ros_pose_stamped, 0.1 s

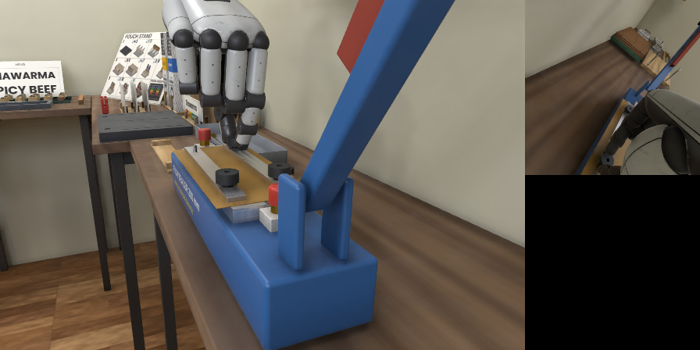R 574 -27 101, 1 0 -100, 9 -100 0, 6, tips 21 48 177, 23 86 178, 9 64 89, -15 61 79, -31 59 72. Base. Camera 411 -507 205, 37 88 -31, 92 -39 0
pose: {position: {x: 0.5735, y: -0.0267, z: 0.1014}, orientation: {x: 0.999, y: 0.045, z: 0.003, w: 0.001}}
gripper: {position: 0.0055}
thumb: {thumb_x: 0.0215, thumb_y: 0.0481, thumb_z: 0.1767}
index: {index_x: 0.0228, index_y: 0.0858, index_z: 0.1780}
middle: {middle_x: 0.0093, middle_y: 0.0640, middle_z: 0.0886}
ring: {ring_x: -0.0147, ring_y: 0.0609, ring_z: 0.0792}
little: {little_x: -0.0313, little_y: 0.0592, little_z: 0.0720}
base: {forward: 0.0000, left: 0.0000, turn_left: 0.000}

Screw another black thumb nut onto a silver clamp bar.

pose: {position: {x: 0.5739, y: -0.0281, z: 0.1027}, orientation: {x: 0.999, y: 0.044, z: 0.003, w: 0.001}}
gripper: {position: 0.0000}
thumb: {thumb_x: 0.0234, thumb_y: 0.0575, thumb_z: 0.1735}
index: {index_x: 0.0240, index_y: 0.0763, index_z: 0.1752}
ring: {ring_x: -0.0150, ring_y: 0.0613, ring_z: 0.0787}
little: {little_x: -0.0306, little_y: 0.0592, little_z: 0.0721}
base: {forward: 0.0000, left: -0.0001, turn_left: 0.000}
